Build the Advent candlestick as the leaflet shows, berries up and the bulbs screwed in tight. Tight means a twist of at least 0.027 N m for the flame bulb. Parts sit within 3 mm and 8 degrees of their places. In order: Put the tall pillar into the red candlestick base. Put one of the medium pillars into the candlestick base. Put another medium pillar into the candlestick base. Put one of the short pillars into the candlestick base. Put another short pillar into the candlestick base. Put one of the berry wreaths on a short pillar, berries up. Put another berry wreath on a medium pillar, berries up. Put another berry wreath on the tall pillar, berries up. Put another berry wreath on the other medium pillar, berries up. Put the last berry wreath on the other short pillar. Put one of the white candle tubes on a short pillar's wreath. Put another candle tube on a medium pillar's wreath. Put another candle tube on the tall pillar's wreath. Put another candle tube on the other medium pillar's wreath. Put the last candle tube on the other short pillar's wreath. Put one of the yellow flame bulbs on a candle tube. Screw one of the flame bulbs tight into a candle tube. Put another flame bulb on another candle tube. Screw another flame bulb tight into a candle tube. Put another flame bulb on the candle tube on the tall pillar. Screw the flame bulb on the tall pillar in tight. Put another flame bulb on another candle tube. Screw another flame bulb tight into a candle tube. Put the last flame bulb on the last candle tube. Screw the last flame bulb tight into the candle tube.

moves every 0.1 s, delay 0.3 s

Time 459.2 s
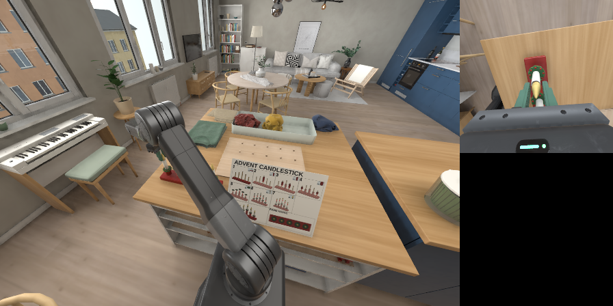C541 R405651410500600500520500598024e455555342 E515540

R501500499500444501500
R501499498500445500500
R501498498500445500500
R500499499500444500500
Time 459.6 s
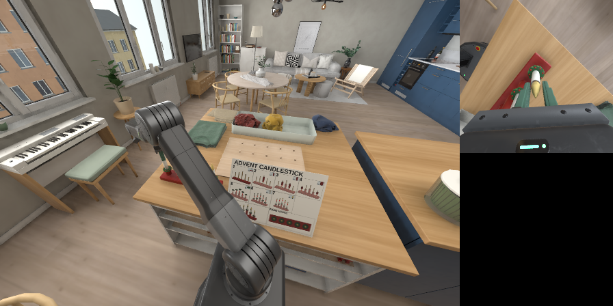C541 R405651411500600500441500581024e455555342 E515540

R501499499500444500500
R501499499500444500500
R501499499500445500500
R501499499500445500500
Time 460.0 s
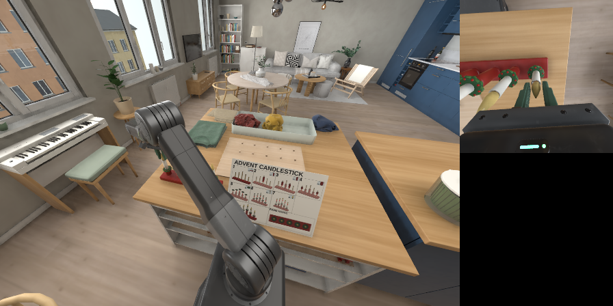C541 R405651411500600500400500501024e455555342 E515540

R501499499500444500500
R501499499500444500500
R501499499500445500500
R500499499500445500500
